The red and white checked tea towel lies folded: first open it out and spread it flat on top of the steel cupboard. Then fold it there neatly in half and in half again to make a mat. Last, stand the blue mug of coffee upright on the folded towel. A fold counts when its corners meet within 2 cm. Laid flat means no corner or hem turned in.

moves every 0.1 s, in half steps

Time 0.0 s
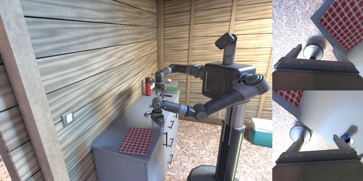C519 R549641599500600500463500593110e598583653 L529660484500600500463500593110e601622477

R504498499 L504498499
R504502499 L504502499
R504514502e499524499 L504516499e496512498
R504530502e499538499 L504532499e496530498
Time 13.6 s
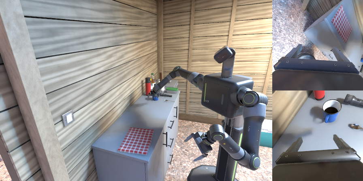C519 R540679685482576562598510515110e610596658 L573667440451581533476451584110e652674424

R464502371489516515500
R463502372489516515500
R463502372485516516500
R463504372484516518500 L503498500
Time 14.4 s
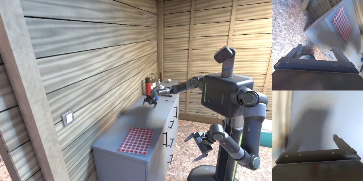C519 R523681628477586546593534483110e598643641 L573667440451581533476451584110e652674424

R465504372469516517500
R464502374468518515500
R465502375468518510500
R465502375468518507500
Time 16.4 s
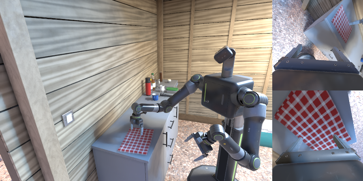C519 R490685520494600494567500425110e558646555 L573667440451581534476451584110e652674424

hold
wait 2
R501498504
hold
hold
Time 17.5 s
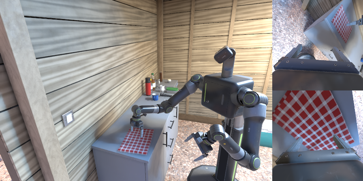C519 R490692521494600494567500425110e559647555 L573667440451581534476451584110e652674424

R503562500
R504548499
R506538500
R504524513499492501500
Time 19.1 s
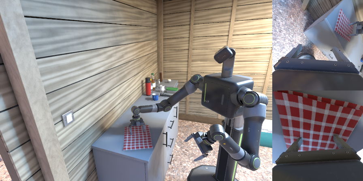C519 R492703545503600492594500534110e561652571 L573667440451581534476451584110e652674424

R506498530500446500500
R506498530500446500500
R506498530500446500500
R506498530500446500500
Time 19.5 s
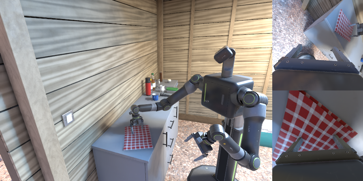C519 R492703551506600493572500569110e560651574 L573667440451581534476451584110e652674424

R506498530500446500500
R505498533500446500500
R505498533500446500500
R506500530501446501500
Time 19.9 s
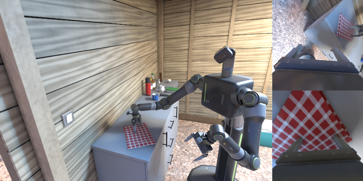C519 R493703558508600496537500593110e560651578 L573667440451581534476451584110e652674424

R504500531501444501500
R505498533500444500500
R507498534500446500500
R505498536500446500500
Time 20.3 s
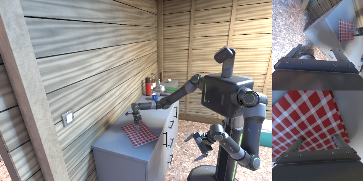C519 R493703566508600500495500600110e561651581 L573667440451581534476451584110e652674424

R505498538500446500500
R506500540500446500500
R506500543500448500500
R505498541500456500500
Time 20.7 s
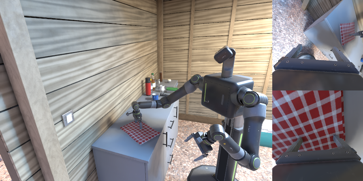C519 R494703575508600504457500590110e562651587 L573667440451581534476451584110e652674424

R505498536500466500500
R506498524500478500500
R504498510
R501498501500498500500
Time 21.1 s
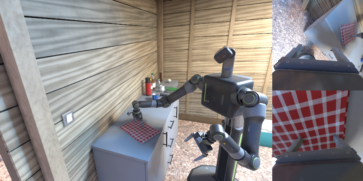C519 R494703579507600505445500583110e563652590 L573667440451581533476451584110e652674424

hold
hold
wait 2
R504498496
hold
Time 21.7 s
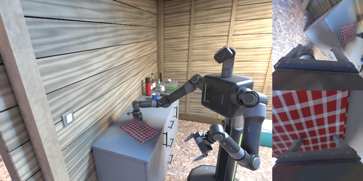C519 R494703579507600505444500583110e563652590 L573667440451581533476451584110e652674424

hold
hold
R504478478498502504500
R505460452497502506500
R508470431495502507500
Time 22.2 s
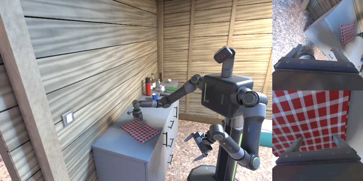C519 R495699574505600504445500584110e563653589 L573667440451581533476451584110e652674424

R507492421495504507500
R508508431497504506500
R504518451496502504500
R504526475497502503500
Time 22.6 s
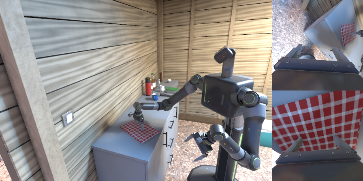C519 R496700559501600501447500585110e565656581 L573667440451581533476451584110e652674424

R503526492
R503516497
hold
R503504500
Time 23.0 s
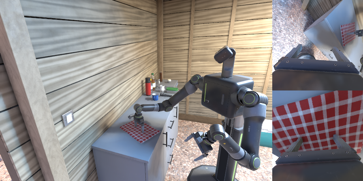C519 R496704558500600500448500585110e565657580 L573667440451581533476451584110e652674424

hold
hold
R502504511500476500500
R502504523500454500500
R503504527500448500500
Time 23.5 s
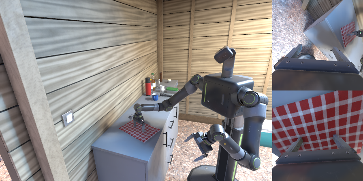C519 R495704559500600500434500575110e565657581 L573667440451581534476451584110e652674424

R503504527500446500500
R503504524500444500500
R502504520500444500500
R500504518500446500500
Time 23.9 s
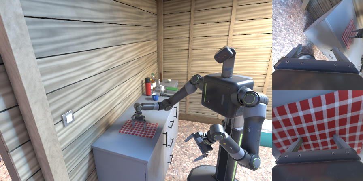C519 R495704564500600500409500542110e566656585 L573667440451581534476451584110e652674424

R502504520500446500500
R502504520503444500500
R503504519501444501500
R502504517500446500500
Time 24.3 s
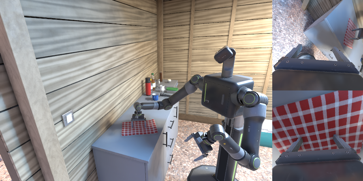C519 R495704568500600500400500502110e566656587 L573667440451581534476451584110e652674424

R503504519500446500500
R503504519500444500500
R502504520500444500500
R502504520500444500500
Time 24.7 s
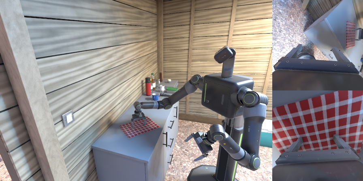C519 R495704571500600500408500461110e566655589 L573667440451581534476451584110e652674424

R503504519500446500500
R502504520500446500500
R502504523500446500500
R503504527500446500500
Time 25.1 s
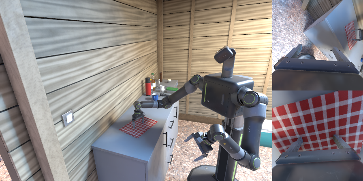C519 R494704575500600500431500428110e566655592 L573667440451581534476451584110e652674424

R504504526500450500500
R505504517500470500500
hold
R503504503
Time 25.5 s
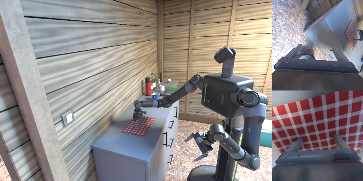C519 R495704578500600500449500414110e566654594 L573667440451581533476451584110e652674424

hold
R501500499500502500490
R495482486499514501490
R487462468494528503490
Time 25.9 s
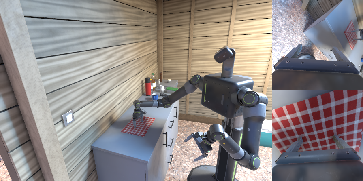C519 R493701576499600499443499418110e566654593 L573667440451581533476451584110e652674424

R485462460494544503500
R487474458493556501500
R488482460492562500460
R488488463492562500460
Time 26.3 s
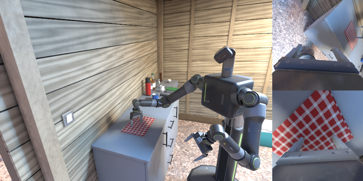C519 R490696567497600494413495450100e562651589 L573667440451581533476451584110e652674424

R488490465493562498460
R489490467493562498500
R489490464492560497460
R489490461492560497460
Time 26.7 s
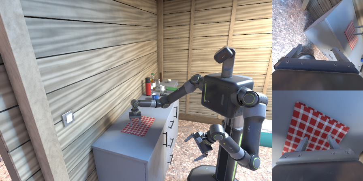C519 R486695559496599489400495496061e560650584 L573667440451581533476451584110e652674424

R487490458492562497465
R485490457490560495500
R484488455490546495500
R484488455493532498500
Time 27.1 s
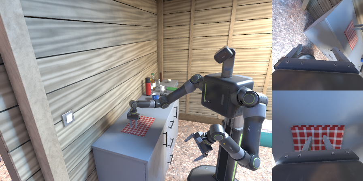C519 R483693550494599485405499532039e557647577 L573667440451581533476451584110e652674424

R492492470497518500500
hold
R504498502499500501500
hold
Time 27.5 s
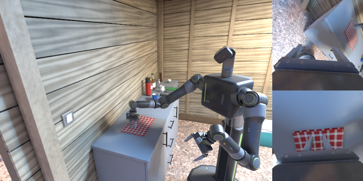C519 R482692547493598484408500540033e556646575 L573667440451581534476451584110e652674424

hold
R499516496 L501500499
R496536493
R499538493
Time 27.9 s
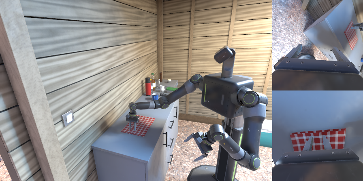C519 R481698546493598484408500540033e556645573 L573667440451581534476451584110e652674424

R502530496
R503524500
R503518500
R503508500
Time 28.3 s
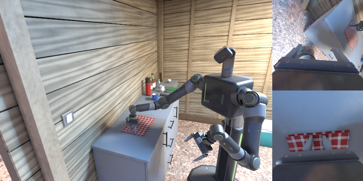C519 R480703545493598484408500540033e556645571 L573667440451581533476451584110e652674424

hold
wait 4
R503498500500500500490
R503498500500500500490
R503498500500500500490
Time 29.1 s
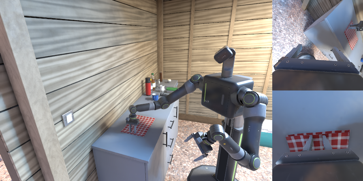C519 R480703545493598484408500540028e556645571 L573667440451581534476451584110e652674424

R504498499500500500490
R506498500500500500490
R504498502500500500491
R503498500500500500493
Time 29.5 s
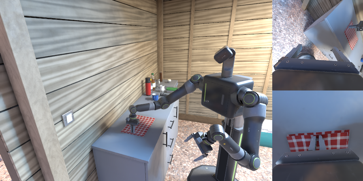C519 R480703545493599484408500540009e556645571 L573667440451581534476451584110e652674424

R503498500
R503498500500500500495
hold
hold
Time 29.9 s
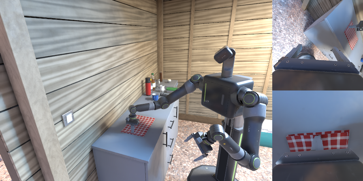C519 R480703545493599484408500540000e556645571 L573667440451581534476451584110e652674424

hold
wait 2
R504490502
R506484500
hold
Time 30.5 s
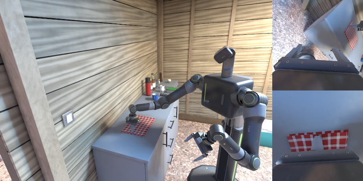C519 R480701545493599484408500540000e556645571 L573667440451581534476451584110e652674424

R504494502
hold
hold
R504500502499500501540
hold
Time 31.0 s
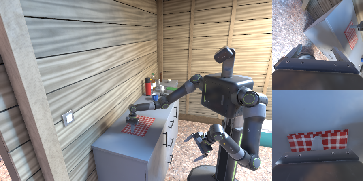C519 R480701545493598484408500540000e556645572 L573667440451581534476451584110e652674424

R506500503
hold
hold
R503498500
